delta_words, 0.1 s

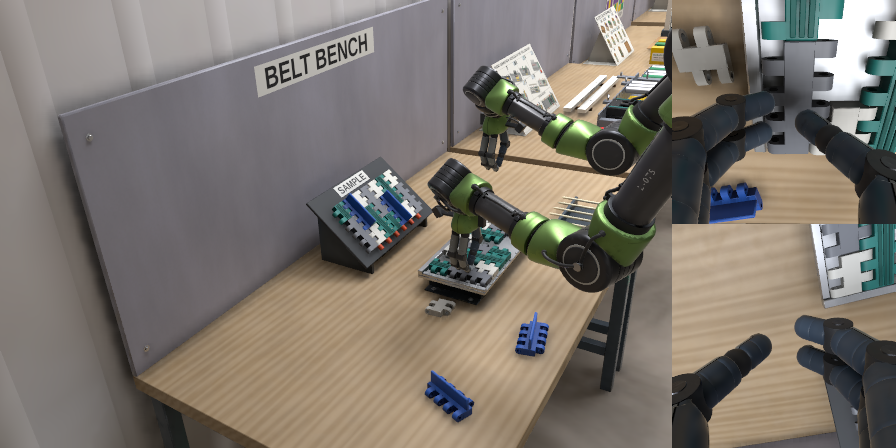R 376 620 1534, 0 100 0, -70 0 -72, 16, tips 0 -17 146, 12 16 147, -12 16 147. L 241 727 1212, -1 100 0, 65 1 76, 14, tips 0 16 146, 12 -15 146, -12 -15 146. Base. Camera 1641, -4 45 89, 100 8 0

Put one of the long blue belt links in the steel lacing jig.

R right 0 open 1t500500500i500500500m500500500 L left 9 up 2 near 31 cw 19 open 2t500501500i500499500m500499500 B500500500
